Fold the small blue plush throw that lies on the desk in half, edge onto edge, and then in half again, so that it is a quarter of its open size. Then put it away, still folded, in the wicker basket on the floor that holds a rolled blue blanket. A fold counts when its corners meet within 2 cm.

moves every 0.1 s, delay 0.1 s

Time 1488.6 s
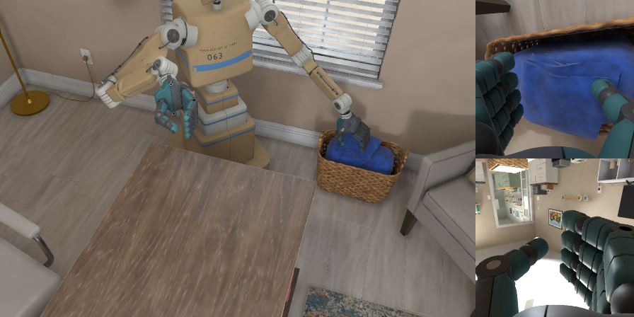C547 R457753517529514405596500529017t500477680i543520684m514520684r486520684l457520684e375790607 L659939683535592481419540544106t500568680i543436684m514436684r486436684l457436684e583843750

L498493500
L499493500
L499493500
L498493500
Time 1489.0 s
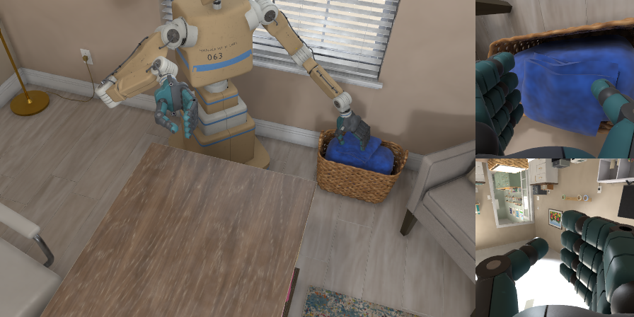C547 R457753517529513405596500529017t500477680i543520684m514520684r486520684l457520684e375790607 L658937683535592481419540544106t500568680i543436684m514436684r486436684l457436684e583843752

hold
hold
hold
L500498500
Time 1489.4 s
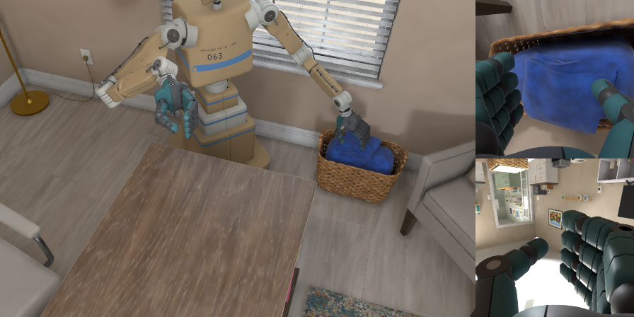C547 R457753517529514405596500530017t500477680i543520684m514520684r486520684l457520684e375790607 L658936683535592481419539544106t500568680i543436684m514436684r486436684l457436684e583843752

L499498501
L495496503499500498500
L491495506498500496500
L489495507498501495500
L489495506497501495500
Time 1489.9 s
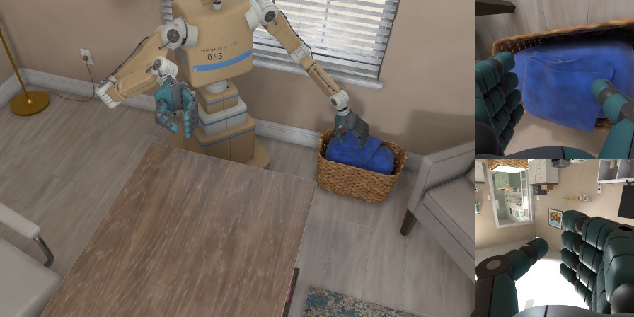C547 R457753517529513405596500529017t500477680i543520684m514520684r486520684l457520684e375790607 L655934685539590479421544543106t500568680i543436684m514436684r486436684l457436684e580843758

L489496506497500495500
L489496507498500495500
L489495506497501495500
L489495506497501496500
